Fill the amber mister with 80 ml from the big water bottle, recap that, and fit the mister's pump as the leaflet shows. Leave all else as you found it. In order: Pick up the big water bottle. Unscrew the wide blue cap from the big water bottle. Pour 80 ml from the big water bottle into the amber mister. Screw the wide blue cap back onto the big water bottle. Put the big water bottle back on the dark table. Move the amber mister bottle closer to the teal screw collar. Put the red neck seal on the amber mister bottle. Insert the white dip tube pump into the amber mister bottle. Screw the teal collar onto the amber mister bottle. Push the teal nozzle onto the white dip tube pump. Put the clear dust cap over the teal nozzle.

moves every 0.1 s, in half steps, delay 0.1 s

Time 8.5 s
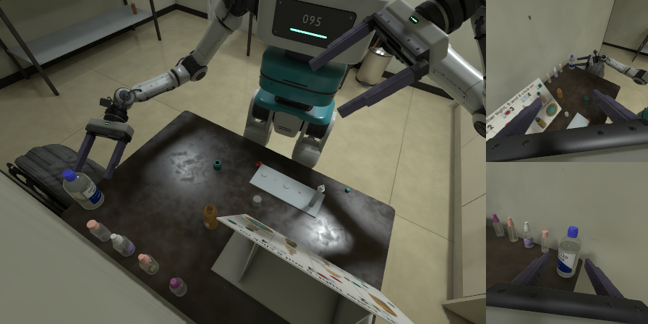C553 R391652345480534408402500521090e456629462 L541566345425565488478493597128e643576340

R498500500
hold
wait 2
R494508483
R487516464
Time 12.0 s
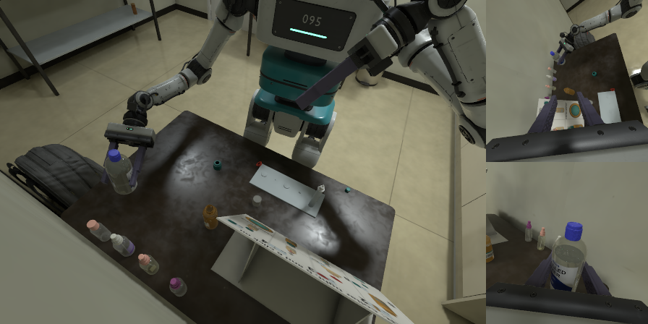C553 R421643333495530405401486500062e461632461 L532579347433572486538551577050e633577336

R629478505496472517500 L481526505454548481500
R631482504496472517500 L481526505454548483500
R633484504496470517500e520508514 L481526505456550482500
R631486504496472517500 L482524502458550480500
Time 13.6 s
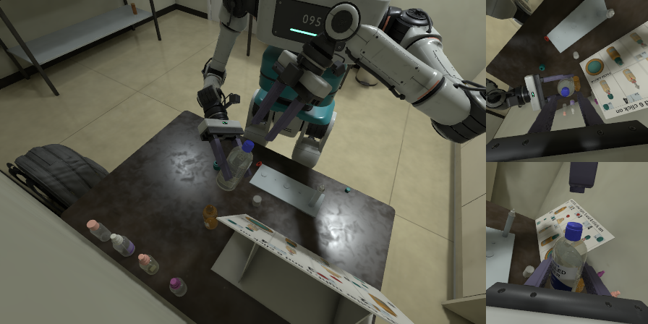C553 R503634335536531412425454453062e476638465 L514603349455586478546502411050e609570332

L483530498475546482500
L485524500480538485500
L490516500485526489500
L494510500490514494500
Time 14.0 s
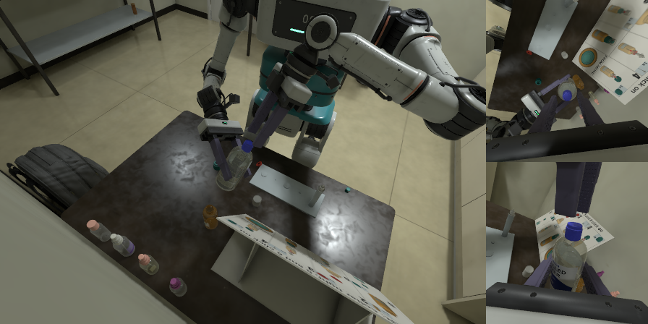C553 R502634335536531412425453453062e476638465 L510609349459588477514481403050e604568333

L498504500495506497500
hold
L500500500500502500500
hold
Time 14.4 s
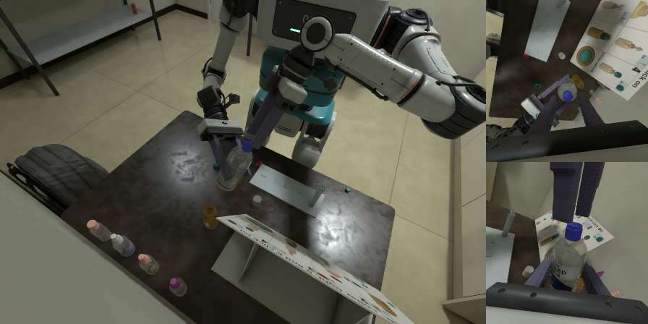C553 R502634335536531412425453453062e476638465 L510610349460588476509477403050e602567333

hold
hold
hold
L495508497
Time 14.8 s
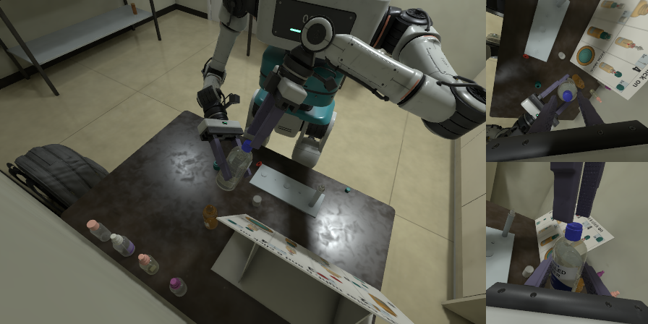C553 R502634335536531412425453453062e476638465 L510610349460588476509478403050e603567333

L488516495
L486520493
L488520493
L490518494
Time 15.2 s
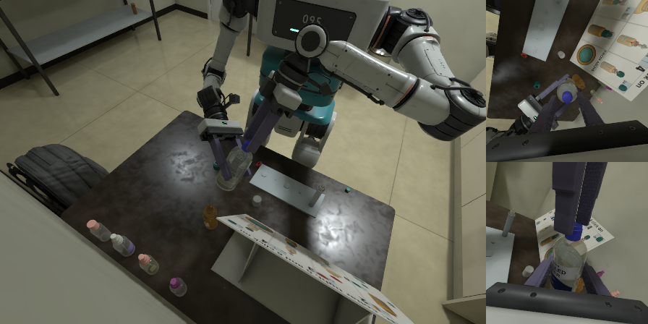C553 R502634335536531412425453453062e476638465 L507613347460588476509478403050e601569333

L493514498
L498508499
hold
hold
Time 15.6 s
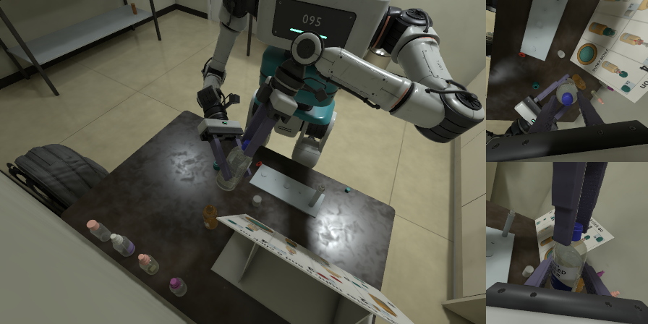C553 R502634335536531412425453453062e476638465 L506616347460588476509478403050e601570333

L500500500500500500468
hold
hold
hold
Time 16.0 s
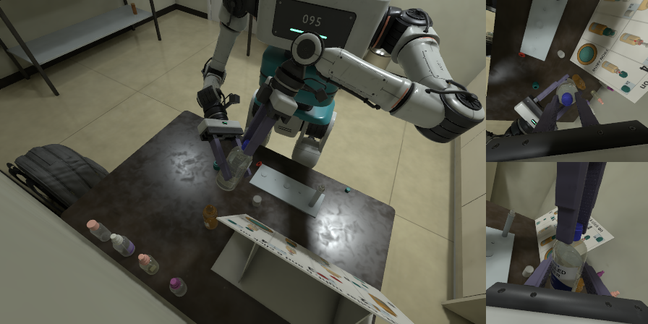C553 R502634335536531412425453453062e476638465 L506616347460588476509478403029e601571333

hold
hold
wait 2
L500498500517462510500
L500498500536422522500e497530503
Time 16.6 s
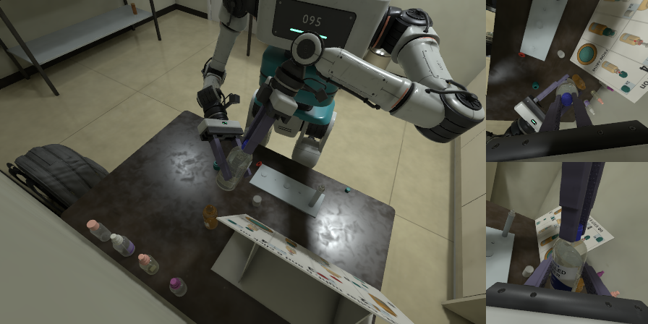C553 R502634335536531412425453453062e476638466 L506616347460588476512479403025e601570333

L500498500544406526500
L500500500544406526500
L500500502542408527500e492538508
L500500502541408525500
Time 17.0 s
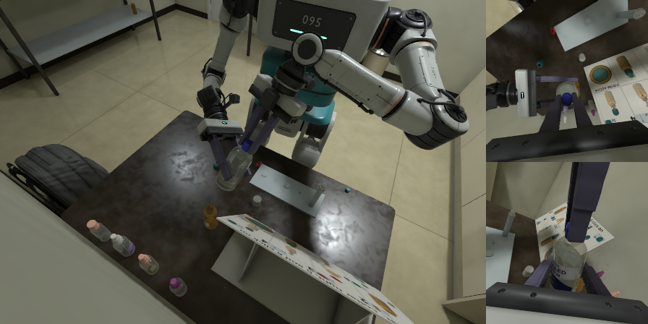C553 R502634335536531412425453453062e476639465 L506616347460588476572515432025e600577334

R500500500 L500500502541408525500
L500500500541410525500
L500498500542410527500e487544516
L500498500542408527500e491536513
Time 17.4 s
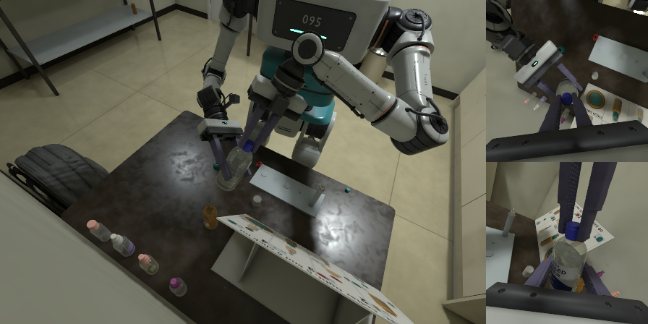C553 R502634335536531412425453453062e476638465 L506616347460588476591541501025e597585336

L500500502543408524500e495514505
L500500502541410525500e500502500
L500498502542410527500e500504502
L500498502542408527500e502498500
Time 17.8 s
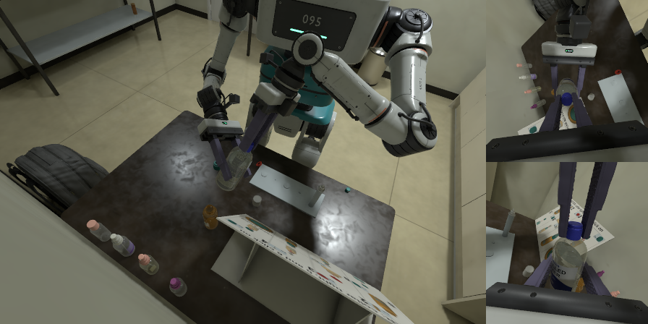C553 R502634335536531412425453453062e476638465 L506616347460588476557545569025e596589338

L500498502541408525500e498502500
L500498502542410527500e500500500
L500498500542410527500e505492497
L500498500542410527500e504498499
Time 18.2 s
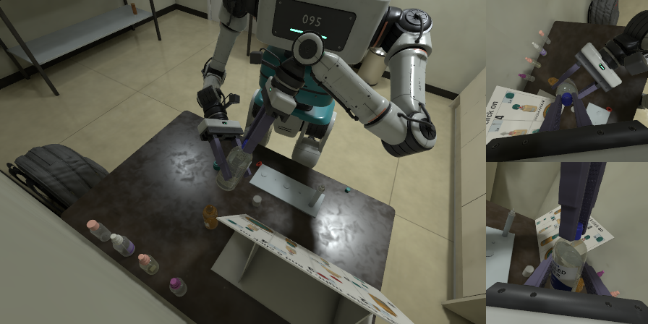C553 R502634335536531412425453453062e476638466 L506616347460588476489522597025e596590338

L500498502542408527500e502500500
L500498502542408527500e503494497
L500498502542410527500e502500500
L500498500542410527500e499506502
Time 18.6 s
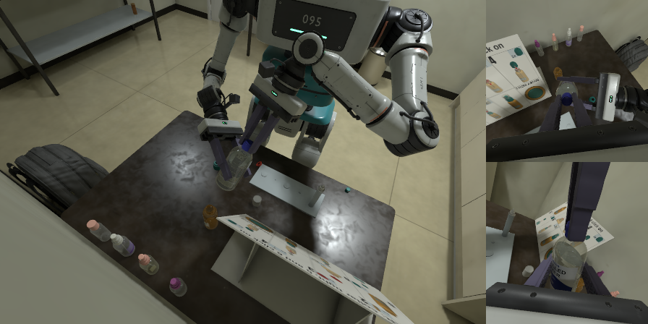C553 R502634335536531412425453453062e476638466 L506616347460588476428486568025e596588337

L500498500542408527500e499504502
L500498500541408525500e498498500
L500498502541410525500e501494498
L500500502542410527500e504500499
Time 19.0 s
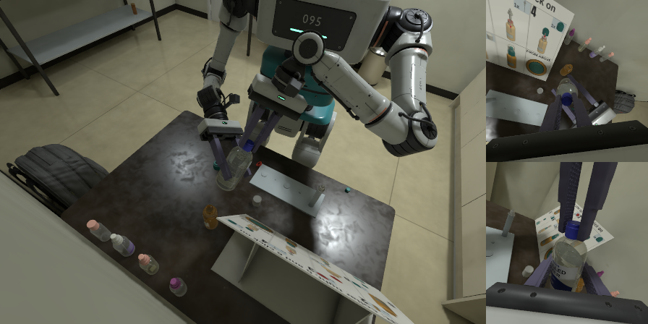C553 R502634335536531412425453453062e476638465 L506616347460589476409459499025e596589338

L500498502542408527500
L500498500539414523515
L500498500524448515509
L500500500508482506500
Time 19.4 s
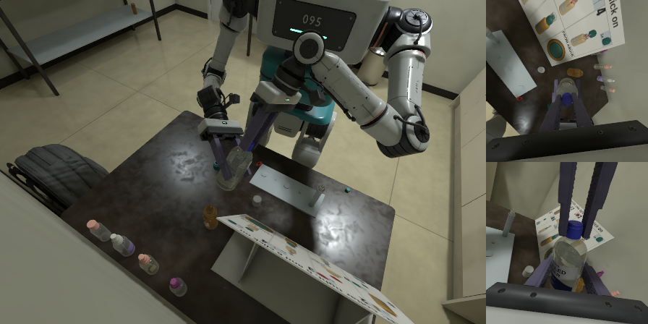C553 R502634335536531412425453453062e476638466 L506615347460589476438455435027e595592339

hold
L500500500500500500500
hold
L500500500498508499500
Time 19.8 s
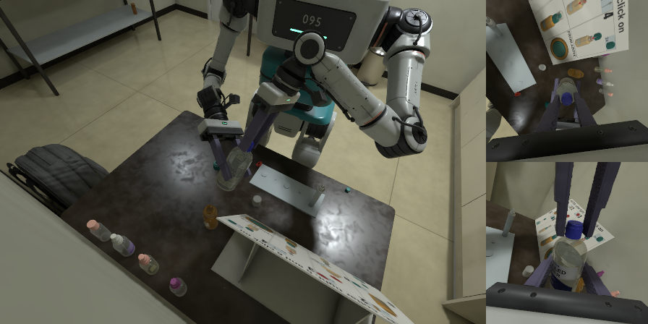C553 R502635335536531412425453453062e476638465 L506615347460588476441455433034e594593340

L500500500481542488500
L500500500464576478500
L500500502458592473500
L502500501458596473500
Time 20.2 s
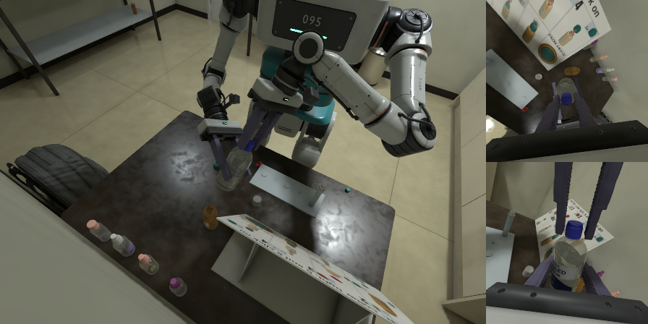C553 R502634335536531412425453453062e476638465 L506615347460588475417454469034e596589338

L502500500456598474500
L500500500456598474500
L500500500458598473500
L500498500458596473500
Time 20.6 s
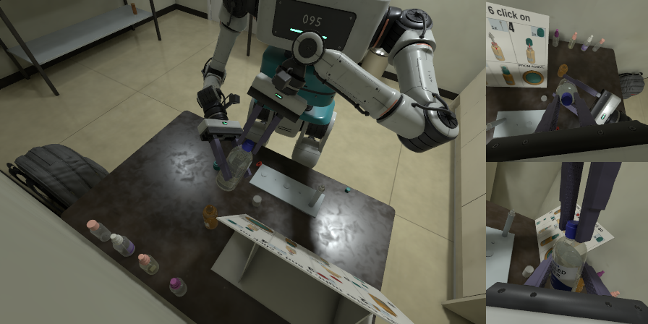C553 R502634335536531412425453453062e476638465 L506615347460588476416475547034e599581335

L500498500456596474500
L500500502456598474500
L500500502456598474500
L500500500456596474500
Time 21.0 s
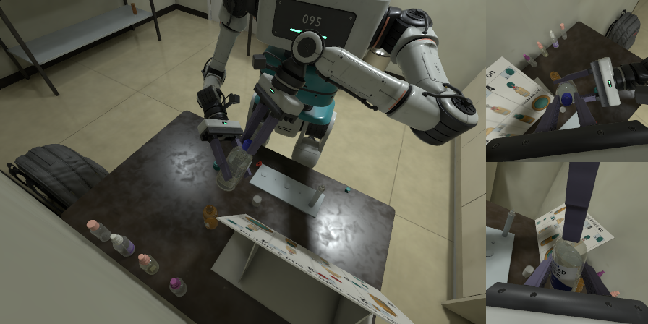C553 R502634335536531412425453453062e476638465 L506615347460588476470512594034e600573333

L500500500456596474500
L500500500461590475500
L500498500476556485500
L500498500493520496500
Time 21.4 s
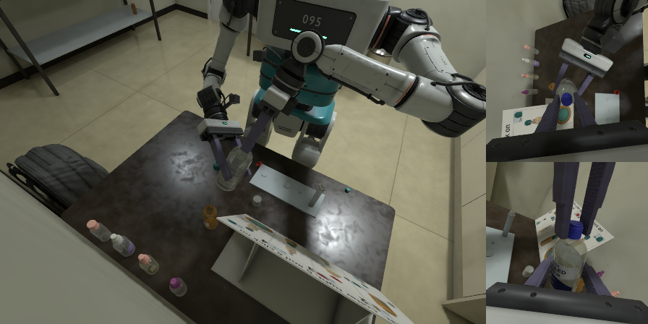C553 R502634335536531412425453453062e476638465 L506615347460588476537540584034e601566333

hold
L500500500500500500500
L500500500497506497500
L500500502483540488500
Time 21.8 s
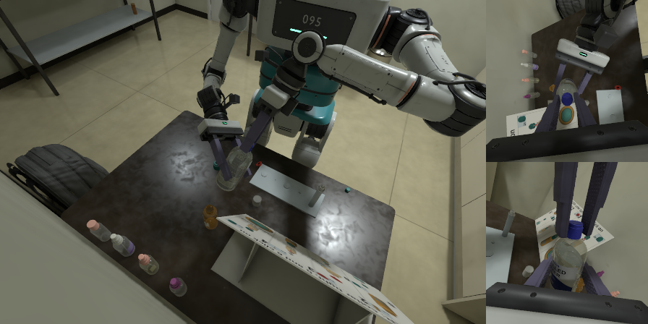C553 R502634335536531412425453453062e476638465 L506615347460588476542541581034e602566333

L500500502466576480500
L500500500457594476500
L500500500456598474500
L500500500456598474500
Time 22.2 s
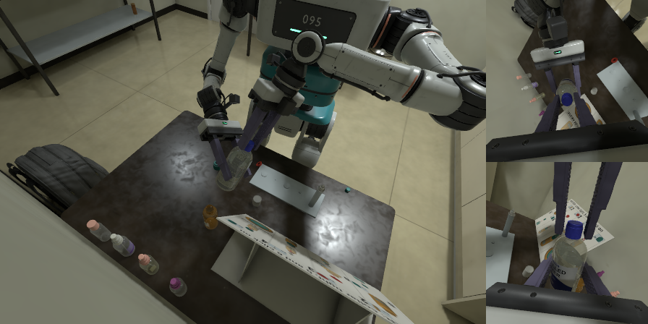C553 R502634335536531412425453453062e476638465 L506615347460588476582547533034e602562333

L500500500456596474500
L500500500456596474500
L500498500456596472500
L502498500456596472500
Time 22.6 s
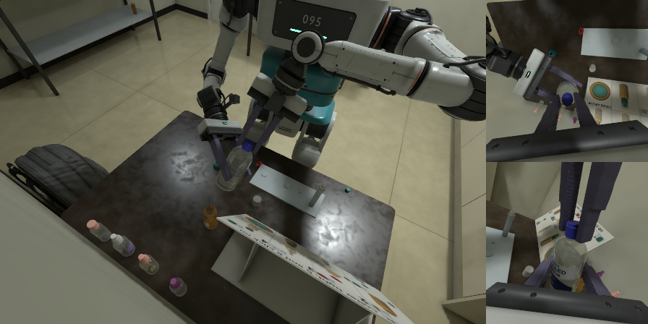C553 R502634335536531412425453453062e476638465 L506616347460588476585527455034e603556333

L500500500459590475500
L500500500476558485500
L500500502492520494500
hold
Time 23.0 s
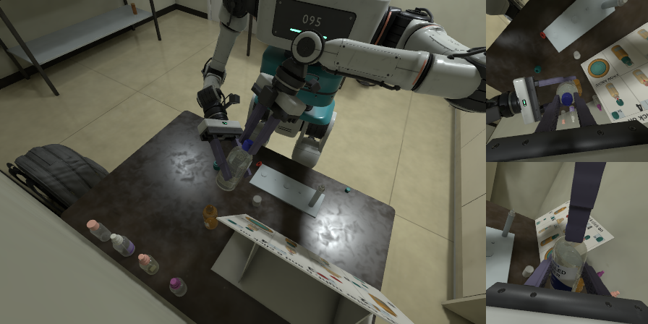C553 R502634335536531412425453453062e476638465 L506615347460588477552501414034e603552334

L500500500500500500486
hold
hold
hold
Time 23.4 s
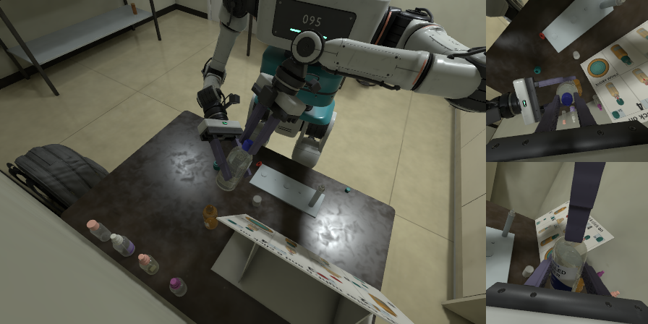C553 R502634335536531412425453453062e476638465 L506615347460589476552500414034e603552334

hold
hold
L500500500502492501500
L500500500517458512500e498500500
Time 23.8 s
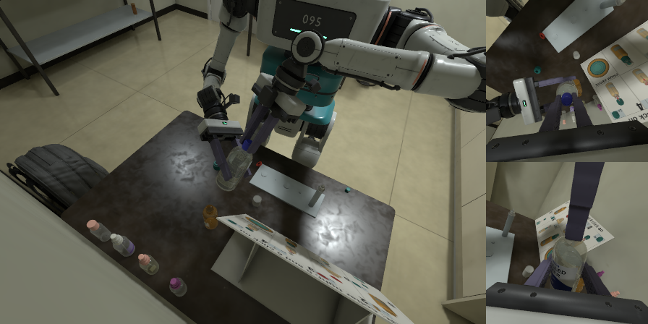C553 R502634335536531412425453453062e476638465 L506615347460589476552501415025e603552334

L500500500534422522500
L500500502542406527500
L500500502544404526500
L500498500544404526500
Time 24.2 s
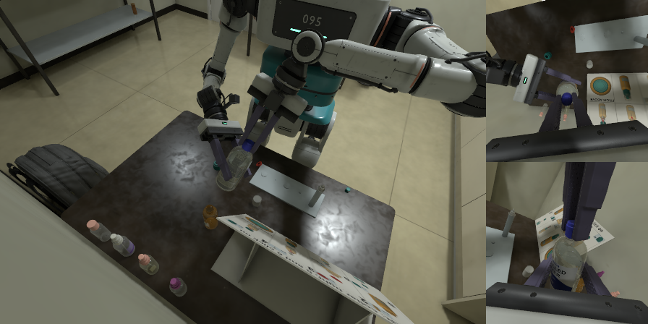C553 R502634335536530412425453453062e476638466 L506615347460588476587529460025e603554333

L500500500544404526500
L500500500544404526500
L500500502544404526500
L500500502546402528500
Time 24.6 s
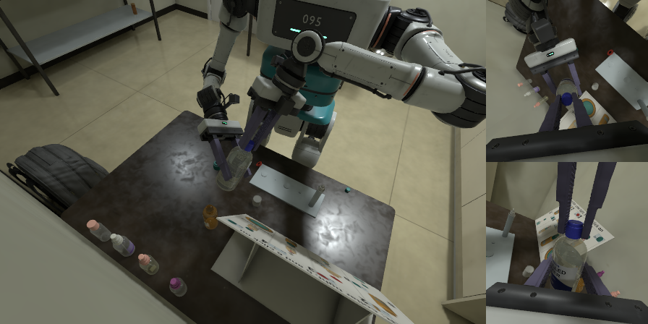C553 R502634335536531412425454453062e476638466 L506615347460588476580547538025e602560333

L500500502546402528500
L500500500544404526500
L500498502544404526500
L500500502544404528500
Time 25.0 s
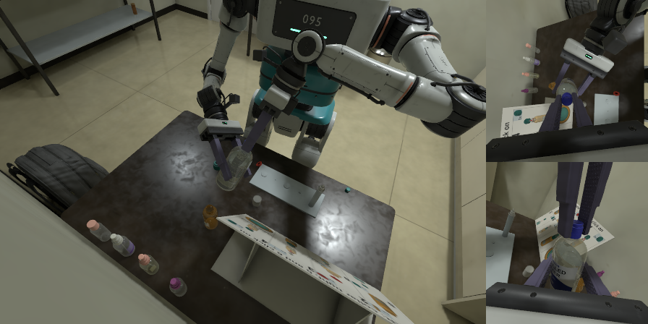C553 R502634335536531412425454453062e476638465 L507615347460588475521535591025e601567333

L500500502546404528500
L500500500546404528500
L500498500544404526500
L500498502544404526500e495524503
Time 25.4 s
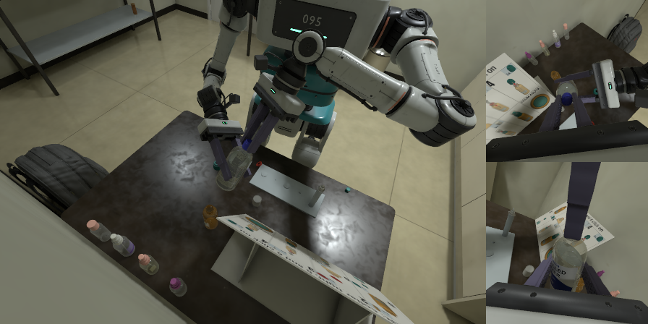C553 R502635335536531412425453453062e476638465 L507615347460588476448500585025e600574333

L499500502544404528500
L500500502544404528500
L500498500546404528500
L500500500546404528500
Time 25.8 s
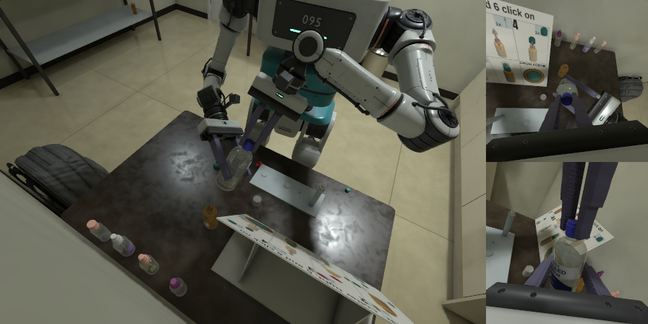C553 R502634335536531412425453453062e476638465 L507615347460588476409466524025e598580335

L500500500544402526500
L500500502544402526500
L500498502539410525500
L502494501524444515500
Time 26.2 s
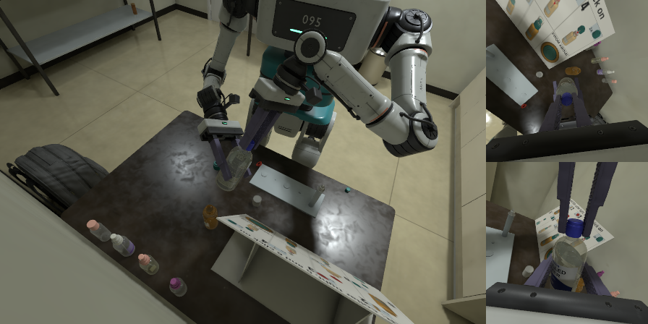C553 R502634335536531412425453453062e476638465 L507615347459588477430453447025e596589338

L505490503
L505490503
L503492503500500500500
L502494501
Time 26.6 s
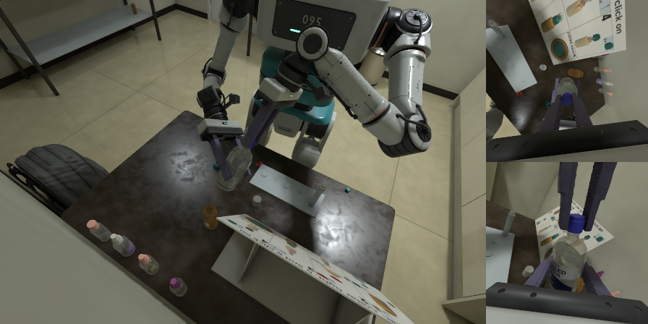C553 R502634335536531412425453453062e476638465 L508613348460588476441455433025e595591339

hold
hold
hold
hold
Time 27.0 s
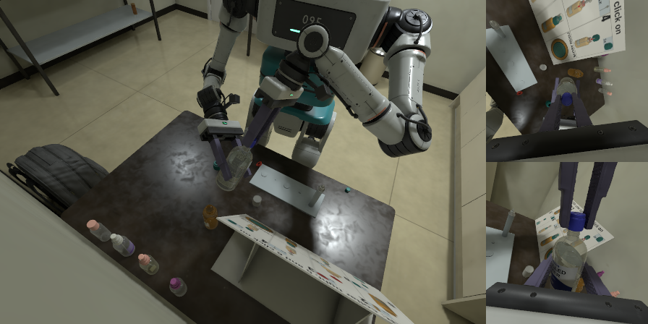C553 R502634335536531412425453453062e476638465 L508612348460588476441455433025e595591338

R488506493500502502500 L507484504
R475510482500502506500 L515466511e502474491
R455492468497504513500 L522452513e514442480
R438474458497510519500 L524448515e515432480
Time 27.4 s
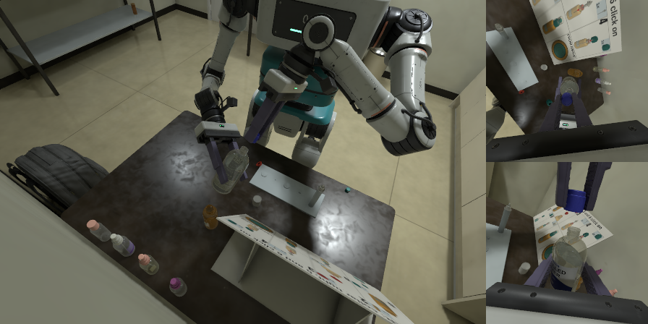C553 R499636332534532412426451454062e475638464 L510608349460588476441455433025e595588338

R427476448498512523500 L519458512e513444486
R424488445496512524500 L512474507e512462491
R422508445496512526500 L505488503
R427522446496512526500
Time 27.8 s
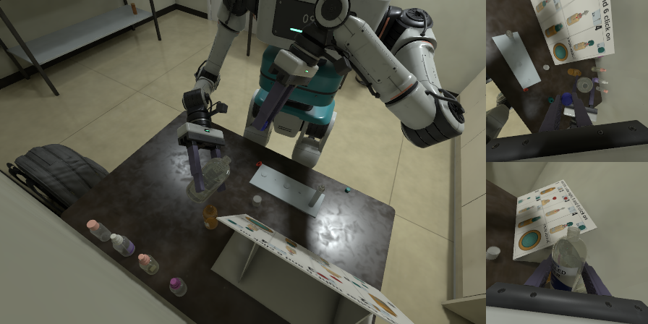C553 R483632321521534408432437461062e470637454 L514600351460588476441455433025e598576334

R432534449497510521500
R437544454498508517500
R442550459499506511500
R452548467
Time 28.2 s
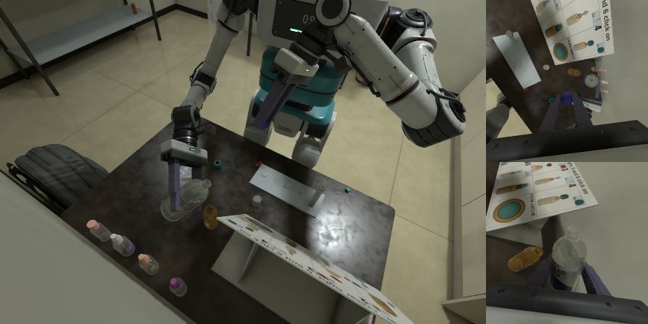C553 R468640310510535407440427467062e467635446 L514600351460588476441455433025e598576334

R467536477
R480522486
R493512496
R496504499
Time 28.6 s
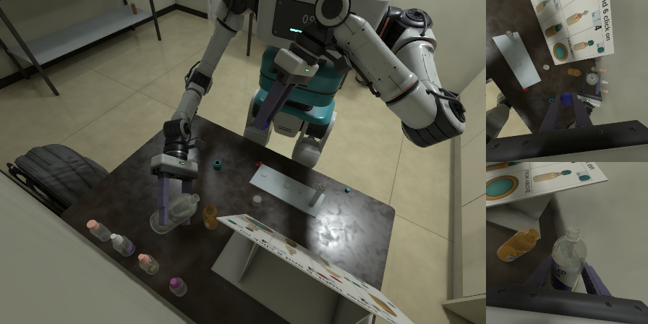C553 R461648305509535407440427467062e464632443 L513600351460588476441455433025e598576334

hold
hold
hold
hold
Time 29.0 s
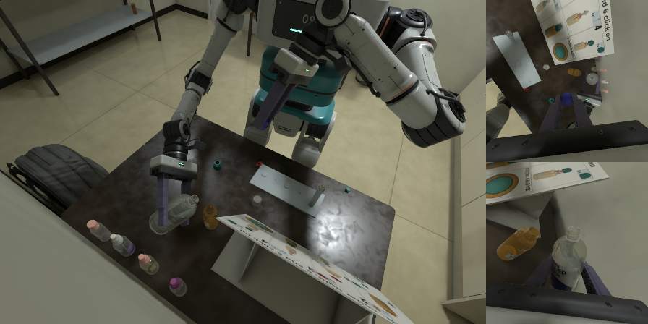C553 R461648305509535407440427467062e463632442 L513600351460588476441455433025e598576334

hold
R504504499498498507500
R506508499497496513500
R508514498499492519500
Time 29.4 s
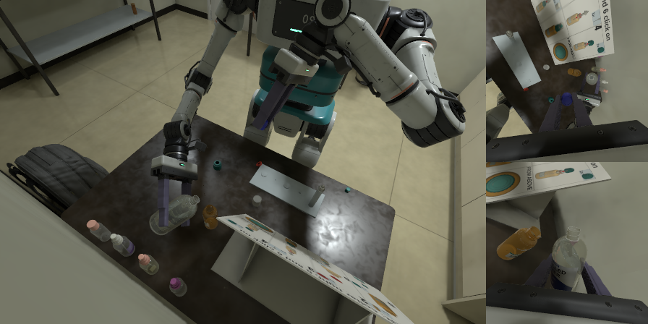C553 R462649305509534406443425467062e463632443 L513600351460588476441455433025e598576334

R509516496498490523500
R509516496496490526500
R509514496496492526500
R505508497497492521500
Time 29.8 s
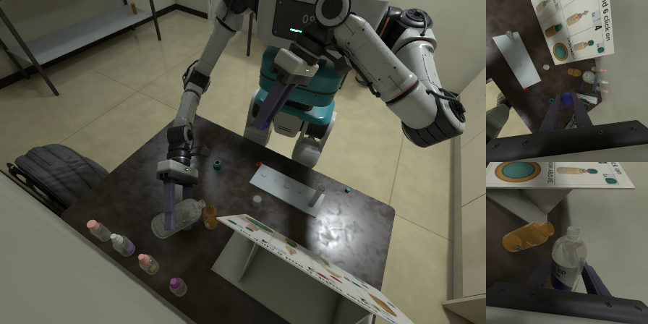C553 R464653304509534406460415465062e461631442 L513600351460588476441455433025e598576334

R503504497498494517500
R499500496498494517500
R500498498499494519500
R500496498500494515500
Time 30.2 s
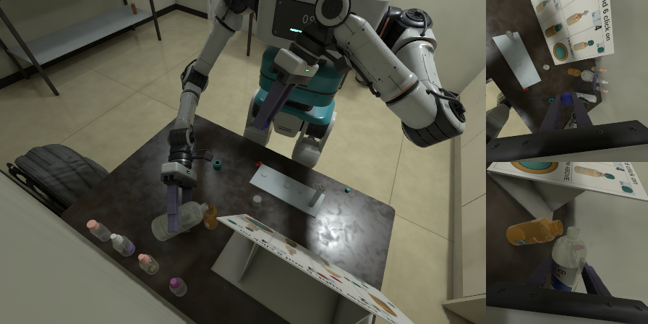C553 R464654303509534406474410465062e460630442 L513600351460588476441455433025e598576334

R501496498499496511500
R500496498500498508500
R500496500500498506500
R500494498498498507500
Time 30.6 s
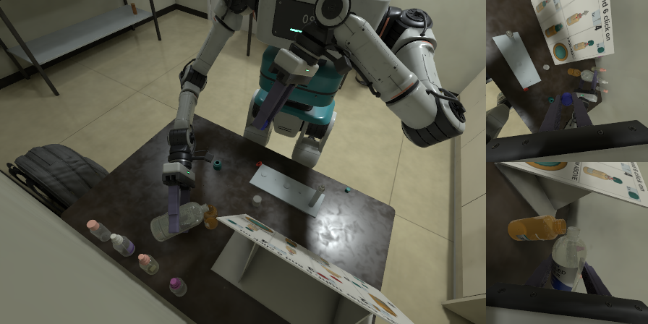C553 R464653302509534406482408465062e458629441 L513600351460588476441455433025e598576334

R498496499500498506500
R500496498500498506500
R500494500500496506500
R500494500500496506500
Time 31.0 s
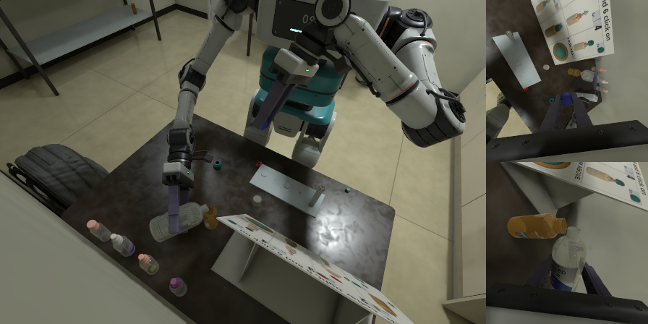C553 R464653302509534406487407465062e458628441 L513600351460588476441455433025e598576334

R500492498498498507500
hold
hold
hold
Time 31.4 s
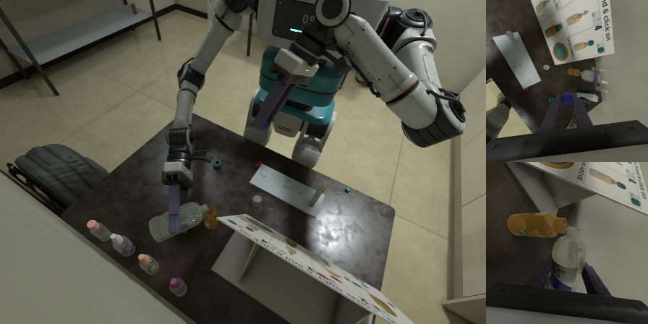C553 R464652302509534406491407466062e457628440 L514600351460588476441455433025e598576334

hold
R500498500500500502500
hold
hold
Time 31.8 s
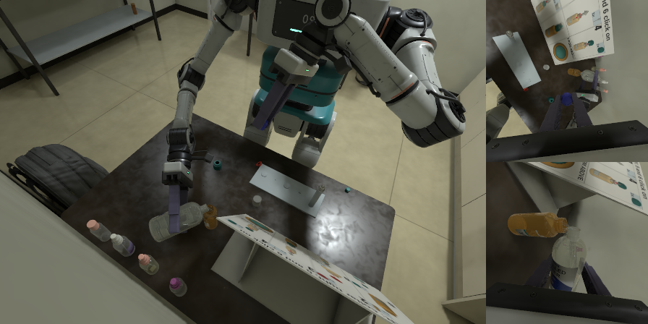C553 R464652302509534406492407465062e457628440 L513600351460588476441455433025e598576334

hold
hold
R500496500500498502500
hold
